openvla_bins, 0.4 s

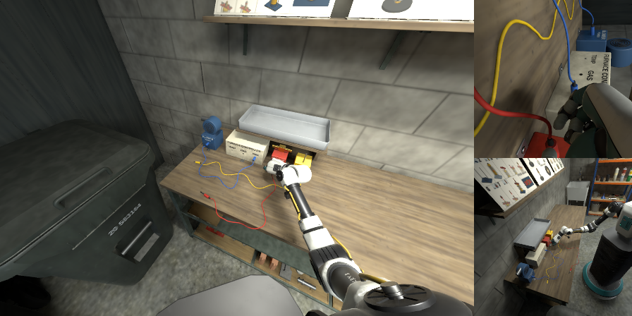R 202 63 858, 26 5 97, -93 -26 26, 12, tips 17 28 106, 17 66 108, 6 43 74, -10 40 66, -21 39 59. Base. Camera 676, 1 -73 -68

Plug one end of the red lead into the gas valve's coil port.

128 130 130 128 128 128 15 128 132 128 128 124 128 128 128 128 128 128 128 128 128 128 128 128 128
